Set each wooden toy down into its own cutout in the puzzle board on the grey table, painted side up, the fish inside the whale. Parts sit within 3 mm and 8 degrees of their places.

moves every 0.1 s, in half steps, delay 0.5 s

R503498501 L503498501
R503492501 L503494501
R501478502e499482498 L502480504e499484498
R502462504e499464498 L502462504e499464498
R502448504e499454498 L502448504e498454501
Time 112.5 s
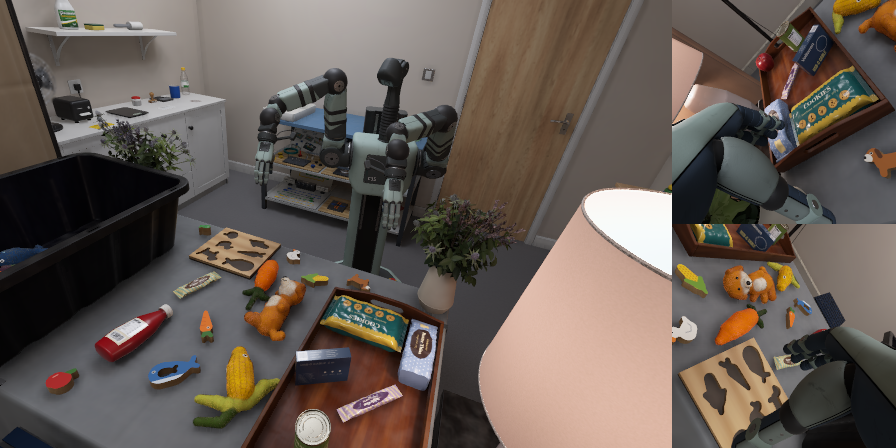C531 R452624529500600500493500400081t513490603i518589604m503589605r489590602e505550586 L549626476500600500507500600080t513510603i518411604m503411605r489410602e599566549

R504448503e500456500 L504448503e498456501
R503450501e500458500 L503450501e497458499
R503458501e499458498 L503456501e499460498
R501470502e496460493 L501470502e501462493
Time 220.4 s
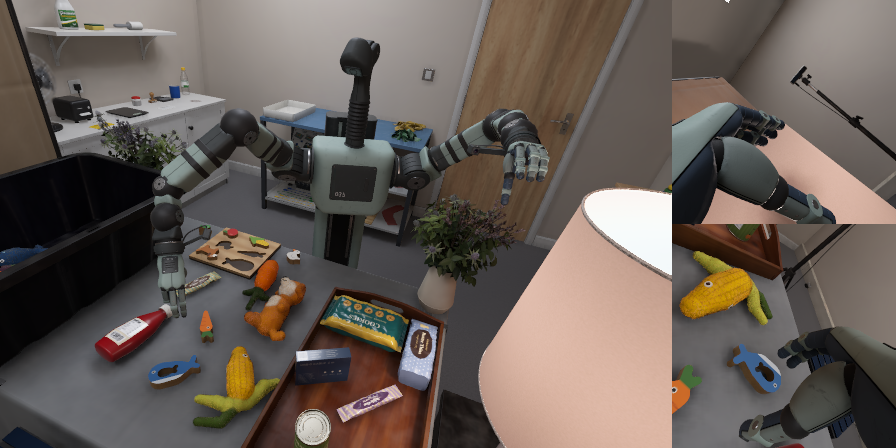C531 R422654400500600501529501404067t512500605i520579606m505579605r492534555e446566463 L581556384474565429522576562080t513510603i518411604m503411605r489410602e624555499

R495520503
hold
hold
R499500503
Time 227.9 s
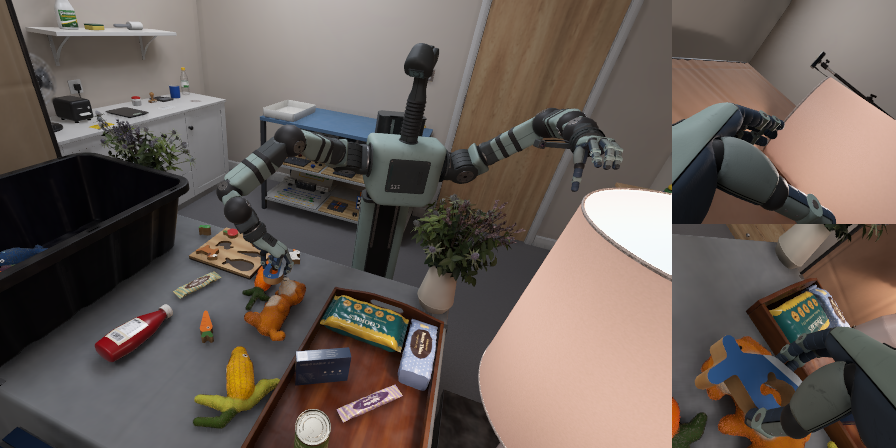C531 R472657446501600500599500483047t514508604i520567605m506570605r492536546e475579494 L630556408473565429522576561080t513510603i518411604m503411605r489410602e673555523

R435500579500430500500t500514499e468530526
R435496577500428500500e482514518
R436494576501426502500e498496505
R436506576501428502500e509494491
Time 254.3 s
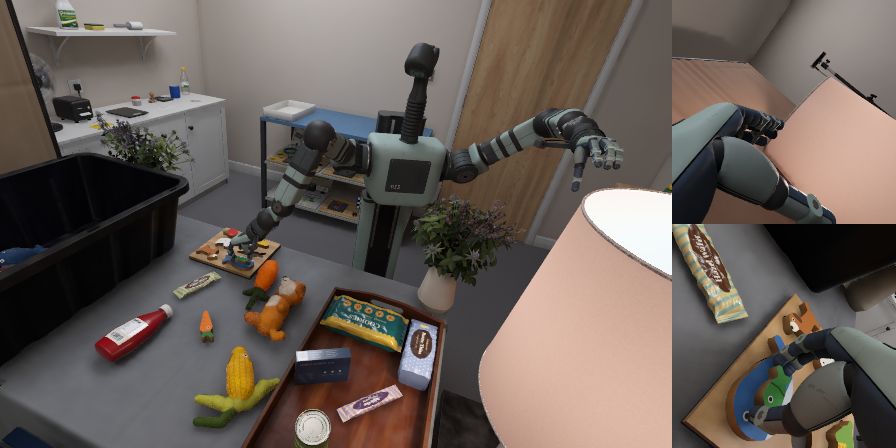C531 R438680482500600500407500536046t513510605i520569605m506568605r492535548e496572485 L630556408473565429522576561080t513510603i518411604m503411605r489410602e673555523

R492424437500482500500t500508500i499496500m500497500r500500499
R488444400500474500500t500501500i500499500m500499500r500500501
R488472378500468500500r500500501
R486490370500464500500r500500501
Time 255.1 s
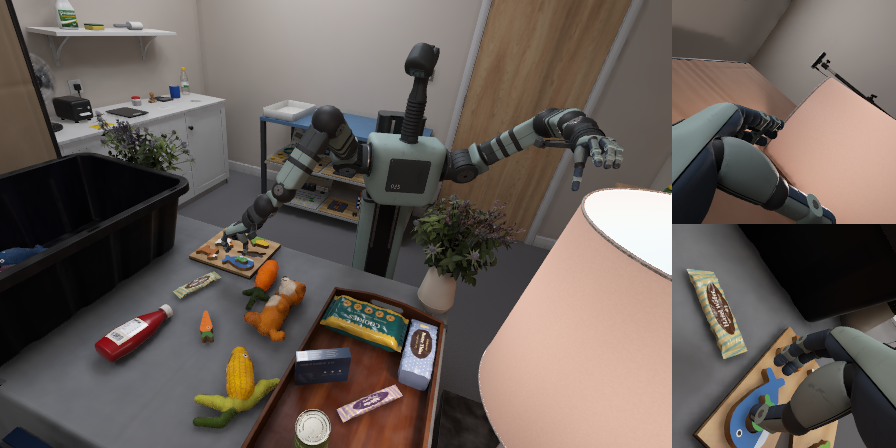C531 R437663470500600500403500526041t513514605i519567605m506568605r492534555e501563489 L630556409473565429522576561080t513510603i518411604m503411605r489410602e673555523

R487516376498464501500
R488536405498472501500
R490552442498484501500
R494544476497494499500
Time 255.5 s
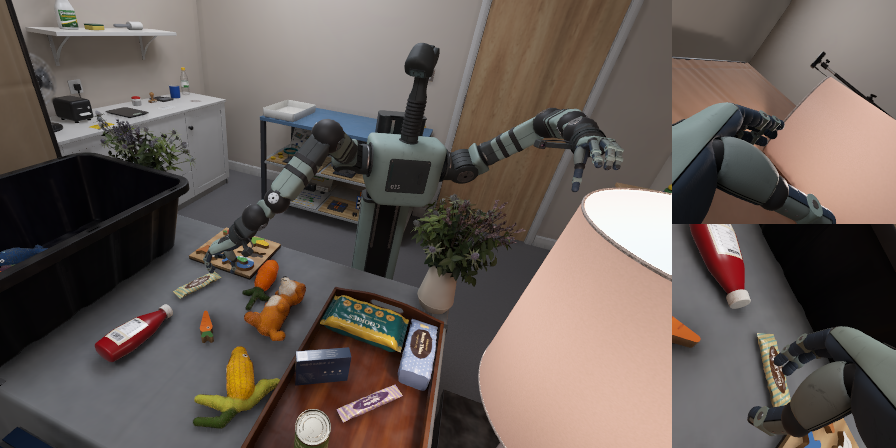C531 R434662442500600500400500500044t512511605i520568605m506568605r492534556e501571483 L630556408473565429522576561080t513510603i518411604m503411605r489410602e673555523

R497520495497498499500
R501504502
hold
R502498504
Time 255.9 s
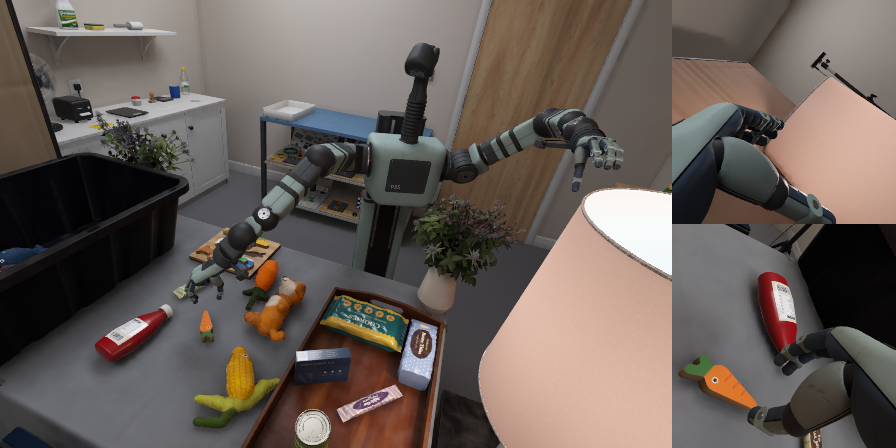C531 R431666417500600500403500476044t512511605i520568605m506568605r492534556e496589478 L630556408473565429522576562080t513510603i518411604m503411605r489410602e673555523

hold
hold
R500520504
R500544504501498502500
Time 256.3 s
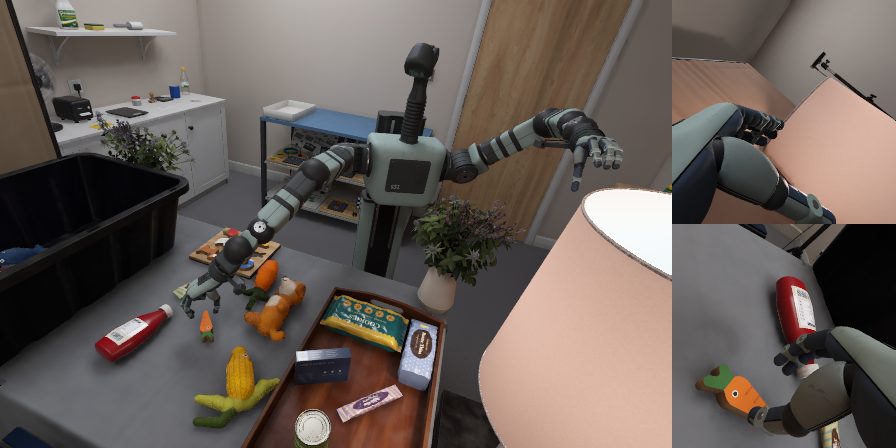C531 R430672414500600500404500473044t512511605i520568605m506568605r492534556e494597477 L630556408473565429522576561080t513510603i518411604m503411605r489410602e674555523

R500552504
R502542504t500502500i500498500m500498500
R502530504t500505500i500495500m500495500
R502518504
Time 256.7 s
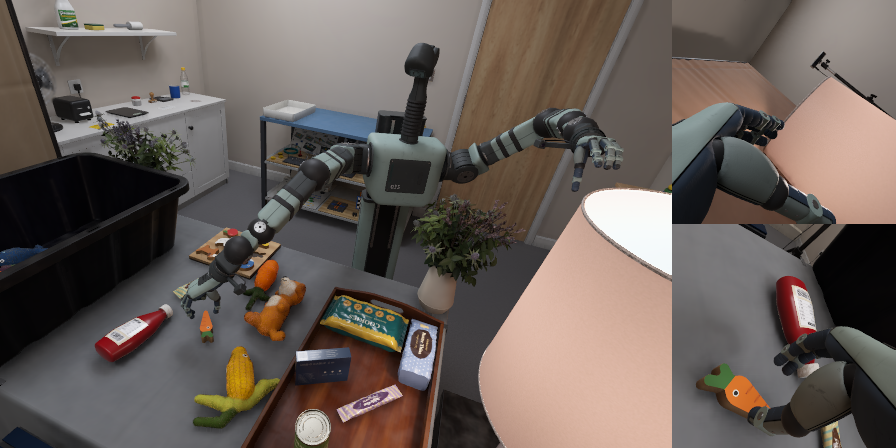C531 R430672414500600500404500474044t512511605i520568605m506568605r492534556e494596477 L630556408473565429522576561080t513510603i518411604m503411605r489410602e674555523

R500510504t500502500i500499500m500499500
R501504502t500507499i500497499m500497499r500500499
Rt500499500i500499500m499500500r499500500
Rt500504500i500497500m500497500r500500499
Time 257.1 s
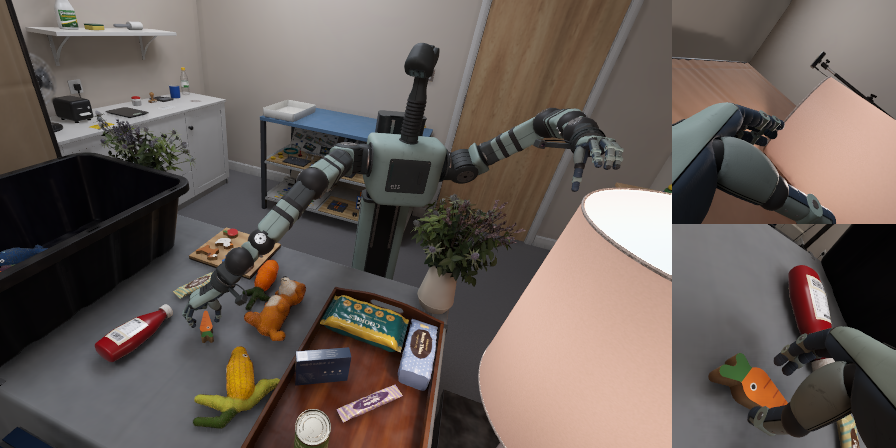C531 R430681414500600500404500473044t512511605i520568605m506568605r492534556e493604477 L630556408473565429522576561080t513510603i518411604m503411605r489410602e674555523

Rt500499500i500500501m500500501r500500501
Rt500503500i500498500m500497500
Rt500504500i500495500m500495500
Ri500494500m500495500
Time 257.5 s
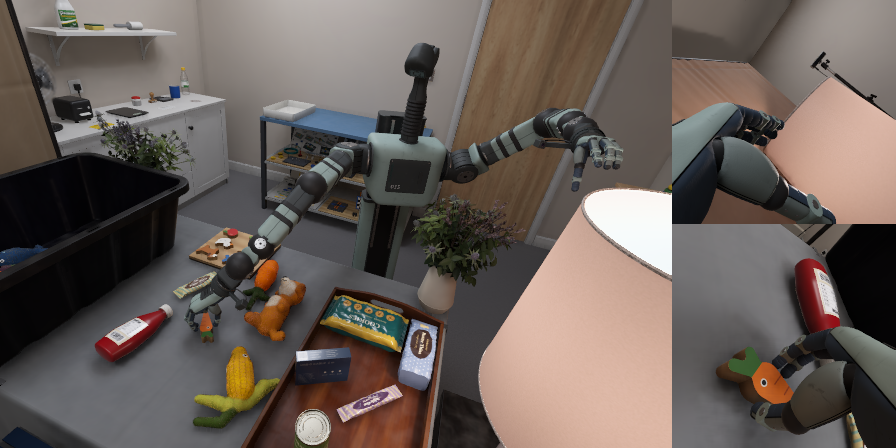C531 R430684414500600500404500473035t513516604i520563605m506564605r492534555e492607477 L630556408473565429522576561080t513510603i518411604m503411605r489410602e674555523

Rt500499500i500499500m500495500
Rt500501500i500498500m500499500
R502498504t501507499i500496499m500498499r500500499
Rt501513497i500494498m500497498r500500497
Rt501515496i499493498m500495498
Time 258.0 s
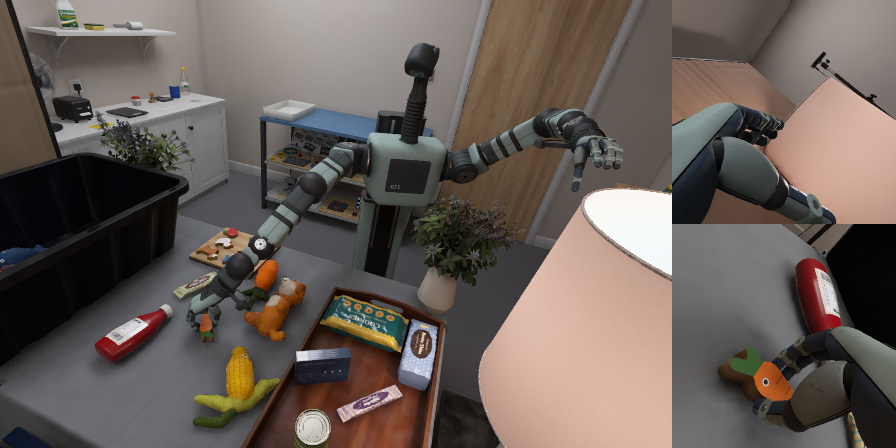C531 R430685414500600500404500473027t513519605i520560606m505559605r492534556e493607477 L630556408473565429522576561080t513510603i518411604m503411605r489410602e674555523

Rr500500497
R502482504t501513497i499492498m500494498r500500498
R501456502r500500498
R501424506498498501500r500500498
R504402516498496501500
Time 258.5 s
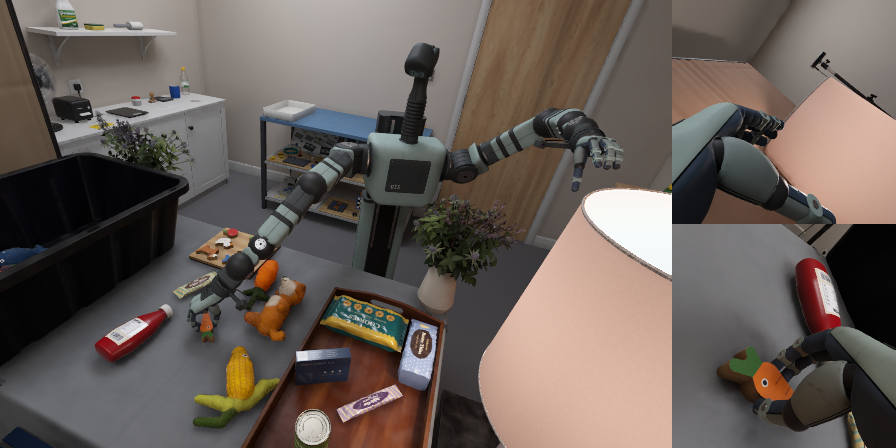C531 R430685414500600500404500473026t513520605i520559605m505557605r492534555e493607477 L630556408473565429522576561080t513510603i518411604m503411605r489410602e674555523

R508398537500488500500r500500498
R510410562500476500500e521382527
R513434588500466500500t502513497r500501498
R518460611502460499500
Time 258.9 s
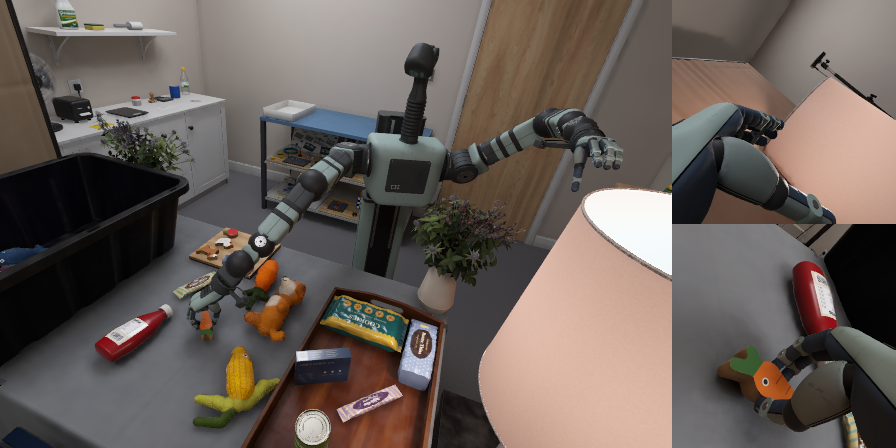C531 R430681414500600500404500473025t512521604i520559605m506557605r492534552e493603477 L630556408473565429522576561080t513510603i518411604m503411605r489410602e674555523

R521482625502456499500
R521492629502454499500
R518496628501452497500r500501499
R517498627501452497500
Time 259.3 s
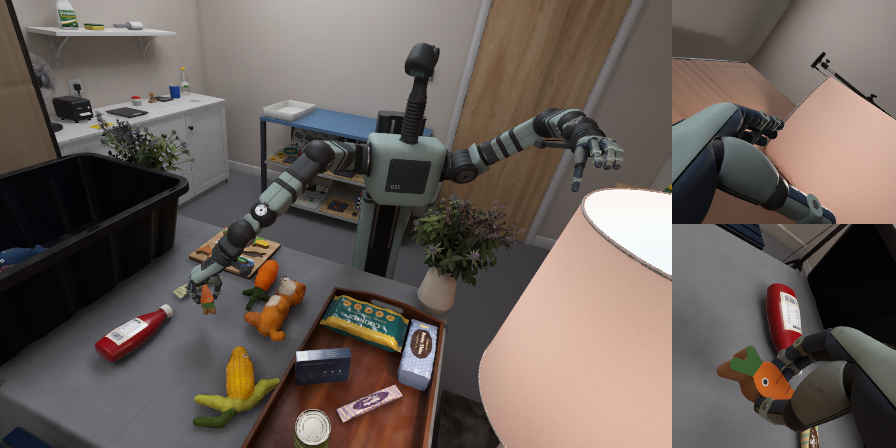C531 R431660423499600499408499461025t512520604i520558605m506557605r492534549e498574483 L630556408473565429522576561080t513510603i518411604m503411605r489410602e674555523

R517500627500452500500
R518502628500452500500
R518508628502452499500
R518520628502452499500e438510551
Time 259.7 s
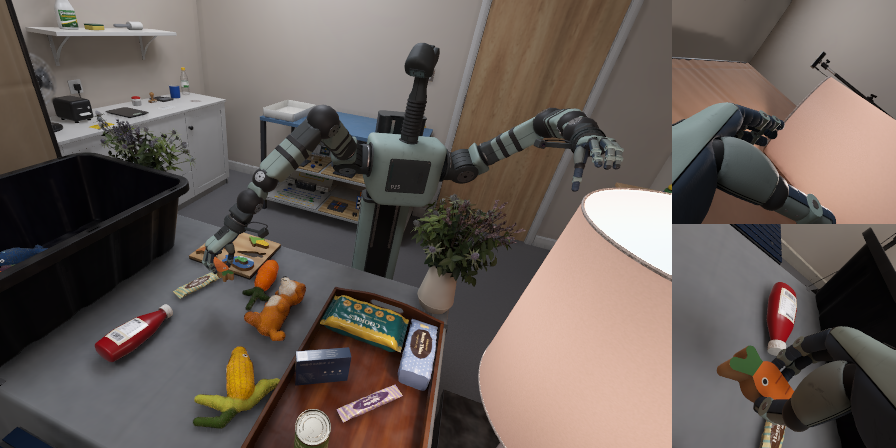C531 R435656445499600499422499437025t513520604i520559605m506557605r492535548e497561492 L630556408473565429522576561080t513510603i518411604m503411605r489410602e673555523

R515538619502456499500e432534534
R514566599502462499500e420556529
R511584569502474499500e423574513
R504586538500486500500e439576496
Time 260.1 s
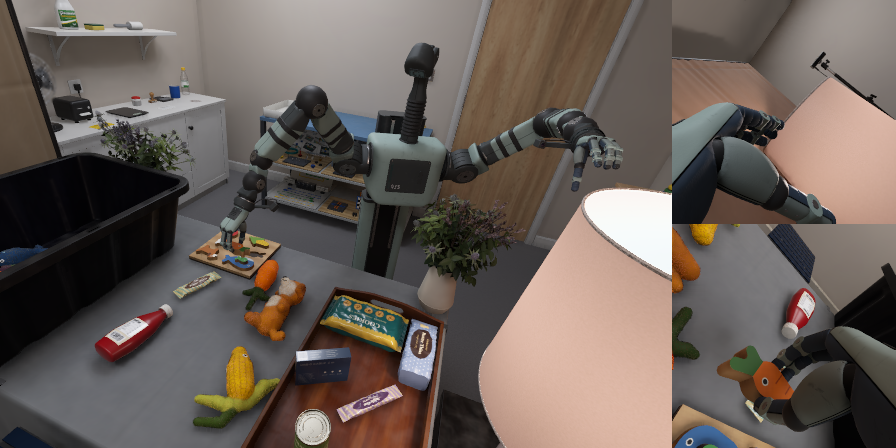C531 R438656471499600499448499415025t513520604i520559605m506557605r492536547e487553507 L630556408473565429522576561080t513510603i518411604m503411605r489410602e673555523

R501566515500496500500
R502538504
R501516502
R503506501
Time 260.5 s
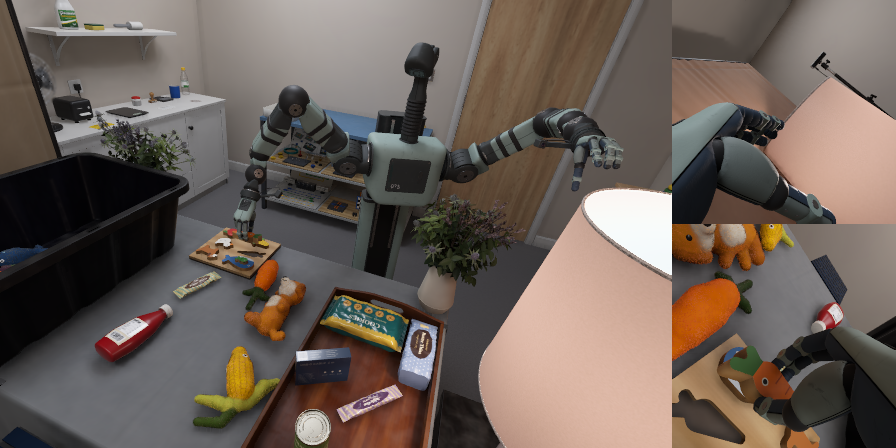C531 R442664495500600499477499403025t513520604i520559605m506557605r492536547e472558517 L630556408473565429522576561080t513510603i518411604m503411605r489410602e673555523

hold
hold
hold
R503498501
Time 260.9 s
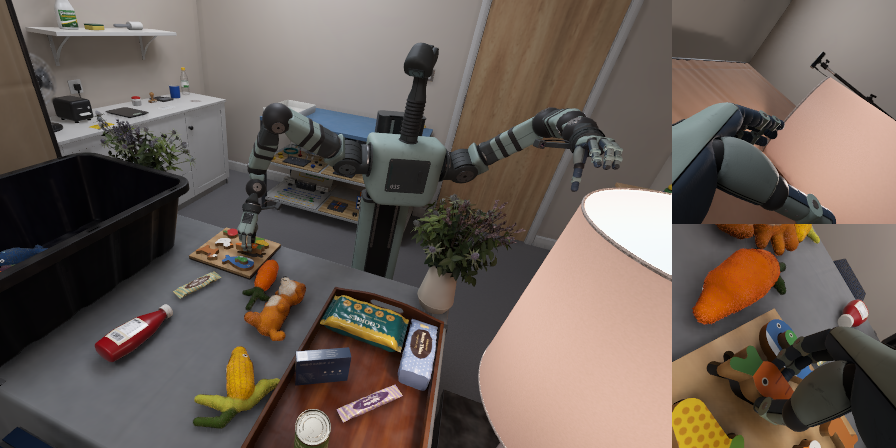C531 R442678499501600499482499402025t513520604i520559605m506557605r492536547e463570517 L630556408473565429522576562080t513510603i518411604m503411605r489410602e673555523

R506500499500498500500
R510500497
R508502498500498500500
R503504501
R502506504
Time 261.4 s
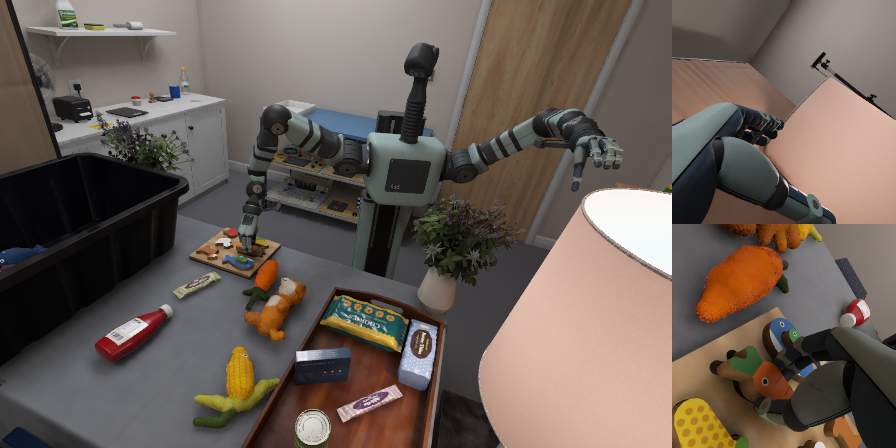C531 R442679499501600499482500402025t513520604i520559605m506557605r492536547e462571517 L630556408473565429522576561080t513510603i518411604m503411605r489410602e673555523

R502508504
R501510502
R501510502
R503506501
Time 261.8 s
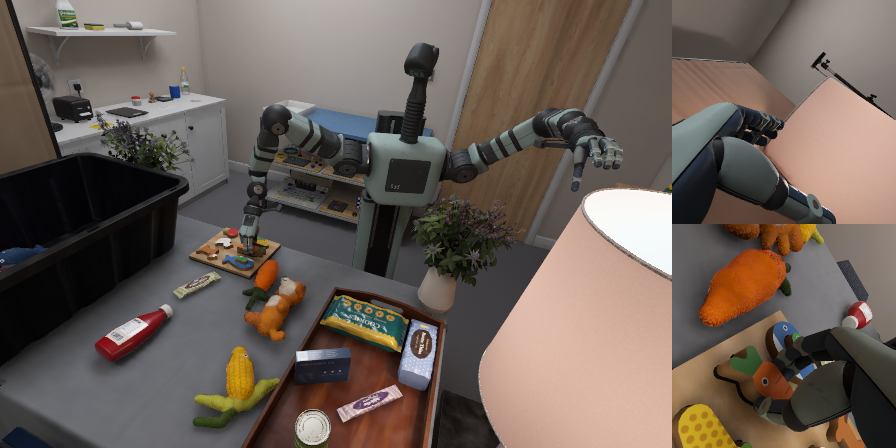C531 R444680499501600500483500401025t513520604i520559605m506557605r492536547e462571516 L630556408473565429522576561080t513510603i518411604m503411605r489410602e673555523

hold
R501498502
hold
Rt501512497i499493499m499496499
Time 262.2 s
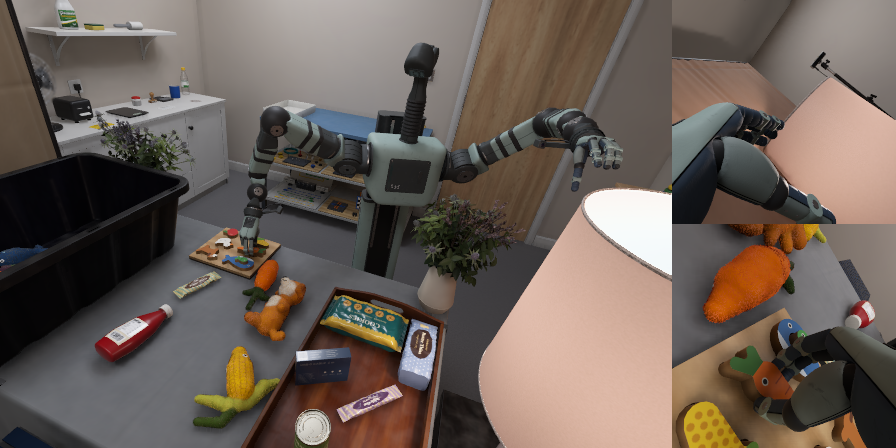C531 R444682499501600500483500401025t513520604i520559605m506557605r492536547e461573517 L630556408473565429522576561080t513510603i518411604m503411605r489410602e673555523

Rt501506499i499497500m500498500
Rt500499500i500500499m501500500
Ri500500499m501500500
Rt500499500i500501500m500501500
hold
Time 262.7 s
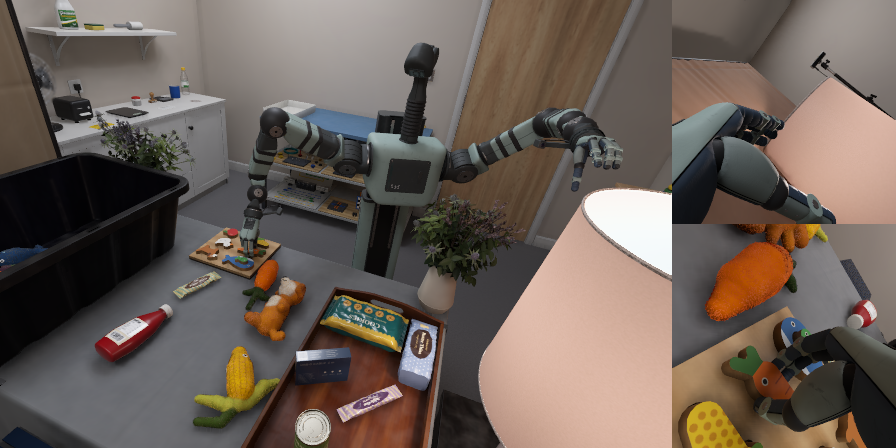C531 R444683499501600500483500401025t513520604i520559605m506557605r492536547e461574517 L630556408473565429522576561080t513510603i518411604m503411605r489410602e673555523

Rt500499500i500502501m500502500
Rt500496500i500504500m500505500r500500501
Rm500505500r500499504
Rr500499504
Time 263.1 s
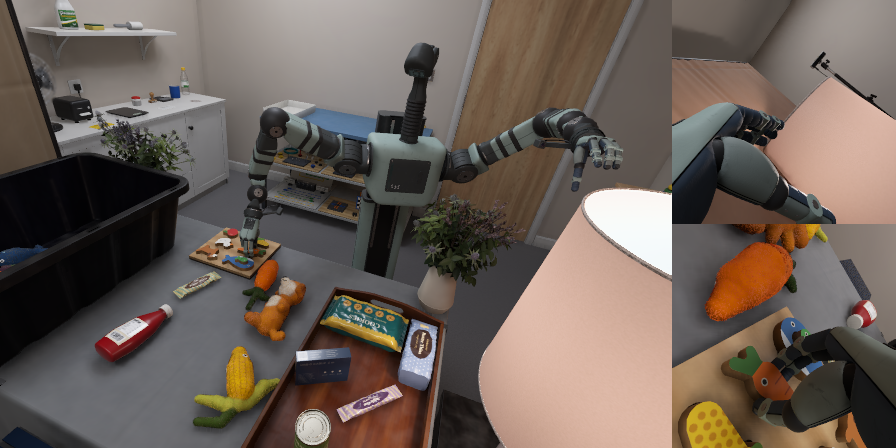C531 R444683499501600500483500401028t513518605i520560605m506558605r492536547e461574517 L630556408473565429522576561080t513510603i518411604m503411605r489410602e673555523

Rm499502500r500499505
Rr500499504
Rr500499504
R500480500
R502454499m500501500
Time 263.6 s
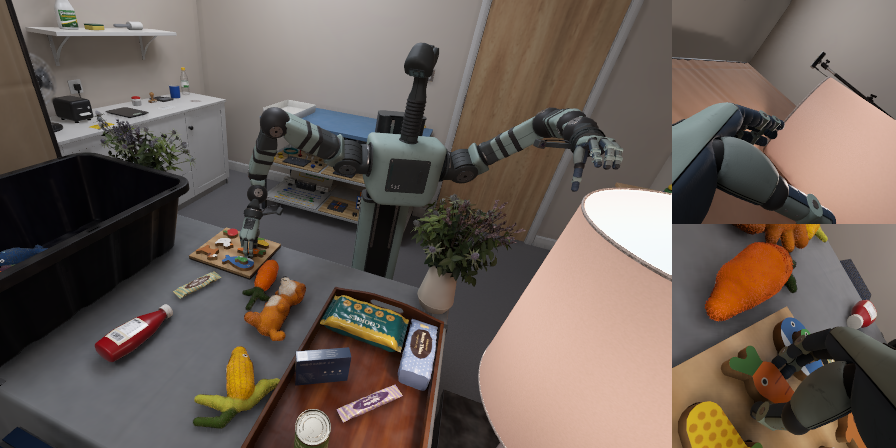C531 R444683499501600500483500401036t513515605i520564605m506563605r492535550e461574517 L630556408473565429522576561080t513510603i518411604m503411605r489410602e673555523

R504420500t500496500i500504500m500504500
R507394505t500493500i500507500m500507500
R507394505t500490500i500510500m500510500
R505412504t500489500i500511500m500511500
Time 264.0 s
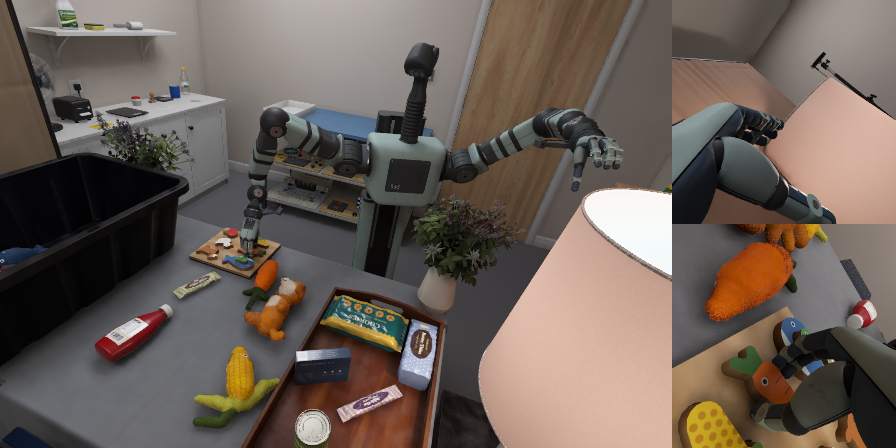C531 R444682499501600500483500401037t513514605i520564605m505564605r492534555e461574517 L630556408473565429522576561080t513510603i518411604m503411605r489410602e673555523

R502442504500500500500t500488500i500511500m500511500
R499470503t500491500i500508500m500509500
hold
hold
